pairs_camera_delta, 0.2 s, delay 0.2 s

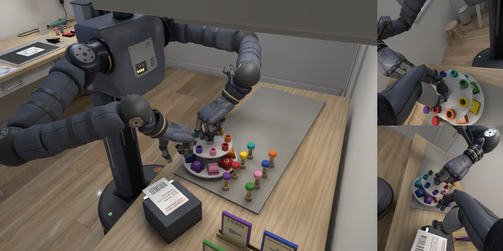R -33 84 807, 4 82 57, 83 -34 43, 32, tips 15 23 124, 24 70 125, 7 71 125, -10 40 66, -21 39 59. L 68 27 909, 4 82 57, 96 -19 21, 24, tips 18 -26 124, 24 -66 126, 6 -63 125, -10 -43 56, -22 -42 51. Base. Camera 1479, -4 -82 -58

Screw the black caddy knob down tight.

R: position x=+0 y=-1 z=+1 grip=+1 thumb thumb_x=+0 thumb_y=+0 thumb_z=+0 index index_x=+0 index_y=+0 index_z=+0 middle middle_x=+0 middle_y=+1 middle_z=+1 ring ring_x=+0 ring_y=+0 ring_z=+0 little little_x=+0 little_y=+0 little_z=+0 | L: position x=+1 y=-1 z=+2 rotation rx=+0.1 ry=+2.5 rz=+1.7 grip=-15 thumb thumb_x=-8 thumb_y=-19 thumb_z=-6 index index_x=-2 index_y=+14 index_z=-4 middle middle_x=+0 middle_y=+7 middle_z=-3 ring ring_x=+0 ring_y=+0 ring_z=+0 little little_x=+0 little_y=+0 little_z=+0 | base forward=+0 left=+0 turn_left=+0.0
